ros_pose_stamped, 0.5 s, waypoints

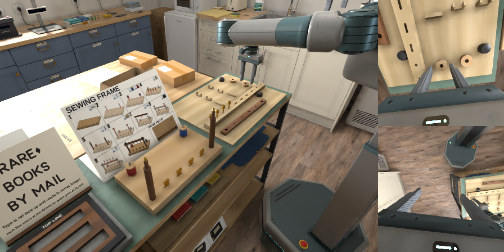R 438 -281 430, 0 0 -100, 0 100 0, 128. L 619 78 49, 0 0 -100, 96 29 0, 56. Base. Camera -259 1015 679, 67 -41 -62, -53 -85 -2
right_pose: {position: {x: 0.4378, y: -0.2809, z: 0.4297}, orientation: {x: 0.000, y: -1.000, z: 0.000, w: 0.001}}
right_gripper: {position: 0.1280}
left_pose: {position: {x: 0.6194, y: 0.0783, z: 0.0490}, orientation: {x: -0.595, y: -0.803, z: -0.003, w: 0.000}}
left_gripper: {position: 0.0556}
base: {forward: 0.0000, left: 0.0000, turn_left: 0.000}

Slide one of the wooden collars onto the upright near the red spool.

right_pose: {position: {x: 0.4377, y: -0.2800, z: 0.4301}, orientation: {x: 0.000, y: -1.000, z: 0.001, w: 0.001}}
left_pose: {position: {x: 0.6205, y: 0.0800, z: 0.0490}, orientation: {x: -0.596, y: -0.803, z: -0.003, w: -0.002}}
base: {forward: -0.0002, left: 0.0001, turn_left: 0.000}
